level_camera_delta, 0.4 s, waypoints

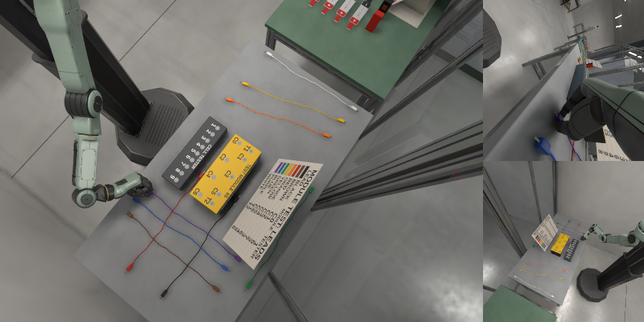R -401 1271 152, 50 82 -29, 57 -7 82, 0, tips 18 43 148, 22 70 149, 8 52 82, -13 49 73. Base. Camera 1289, 0 98 22, 100 0 0

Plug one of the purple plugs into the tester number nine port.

R500496500500501500500t504517494i502485495m500501494r500502495 B500500500
